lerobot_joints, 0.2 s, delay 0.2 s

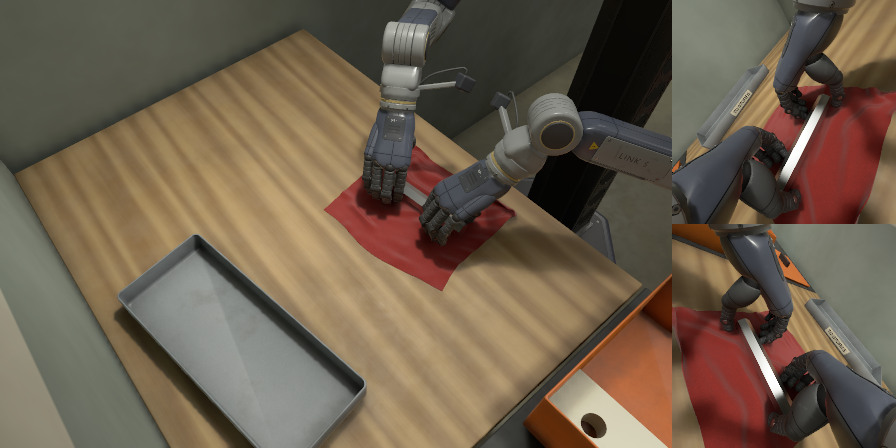R joints 27 32 -56 96 31 -75 -3, 500 -41 837, 0 0 -100, 77 64 0, 45, tips 15 17 124, 21 77 125, 4 77 125, -13 77 122, -28 79 109. L joints 45 44 -84 104 29 -71 27, 482 78 838, 0 0 -100, -91 41 0, 47, tips 15 -16 124, 21 -78 125, 4 -78 125, -12 -77 122, -28 -79 109. Torso joints 554. Base. Camera 927 405 1574, -32 -49 -81, -80 60 -5
{"right_j1.pos": 27.2, "right_j2.pos": 32.3, "right_j3.pos": -56.3, "right_j4.pos": 95.8, "right_j5.pos": 30.8, "right_j6.pos": -75.2, "right_j7.pos": -3.2, "right_grip.pos": 47, "right_thumb_x.pos": 14.7, "right_thumb_y.pos": 16.8, "right_thumb_z.pos": 124.4, "right_index_x.pos": 20.8, "right_index_y.pos": 76.8, "right_index_z.pos": 125.4, "right_middle_x.pos": 3.9, "right_middle_y.pos": 77.0, "right_middle_z.pos": 125.1, "right_ring_x.pos": -12.9, "right_ring_y.pos": 77.3, "right_ring_z.pos": 121.8, "right_little_x.pos": -27.7, "right_little_y.pos": 79.4, "right_little_z.pos": 109.1, "left_j1.pos": 45.0, "left_j2.pos": 44.2, "left_j3.pos": -84.3, "left_j4.pos": 104.5, "left_j5.pos": 28.8, "left_j6.pos": -70.9, "left_j7.pos": 27.5, "left_grip.pos": 49, "left_thumb_x.pos": 15.0, "left_thumb_y.pos": -15.8, "left_thumb_z.pos": 124.2, "left_index_x.pos": 21.0, "left_index_y.pos": -77.7, "left_index_z.pos": 125.3, "left_middle_x.pos": 4.5, "left_middle_y.pos": -77.6, "left_middle_z.pos": 124.9, "left_ring_x.pos": -12.2, "left_ring_y.pos": -76.7, "left_ring_z.pos": 121.6, "left_little_x.pos": -27.9, "left_little_y.pos": -79.2, "left_little_z.pos": 109.0, "t1.pos": 554.1, "forward.pos": 0.0, "left.pos": 0.0, "turn_left.pos": 0.0}

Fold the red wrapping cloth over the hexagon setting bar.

{"right_j1.pos": 26.9, "right_j2.pos": 32.4, "right_j3.pos": -56.3, "right_j4.pos": 95.8, "right_j5.pos": 30.7, "right_j6.pos": -75.3, "right_j7.pos": -2.9, "right_grip.pos": 47, "right_thumb_x.pos": 15.0, "right_thumb_y.pos": 16.5, "right_thumb_z.pos": 123.7, "right_index_x.pos": 20.9, "right_index_y.pos": 76.7, "right_index_z.pos": 125.4, "right_middle_x.pos": 4.0, "right_middle_y.pos": 77.1, "right_middle_z.pos": 125.8, "right_ring_x.pos": -12.8, "right_ring_y.pos": 76.6, "right_ring_z.pos": 121.2, "right_little_x.pos": -27.5, "right_little_y.pos": 78.9, "right_little_z.pos": 109.0, "left_j1.pos": 44.7, "left_j2.pos": 44.3, "left_j3.pos": -84.1, "left_j4.pos": 104.4, "left_j5.pos": 28.7, "left_j6.pos": -71.1, "left_j7.pos": 27.6, "left_grip.pos": 48, "left_thumb_x.pos": 14.9, "left_thumb_y.pos": -16.7, "left_thumb_z.pos": 124.2, "left_index_x.pos": 20.9, "left_index_y.pos": -77.0, "left_index_z.pos": 125.5, "left_middle_x.pos": 4.4, "left_middle_y.pos": -76.6, "left_middle_z.pos": 125.1, "left_ring_x.pos": -12.2, "left_ring_y.pos": -77.1, "left_ring_z.pos": 121.6, "left_little_x.pos": -28.1, "left_little_y.pos": -79.3, "left_little_z.pos": 108.8, "t1.pos": 554.1, "forward.pos": 0.0, "left.pos": 0.0, "turn_left.pos": 0.0}
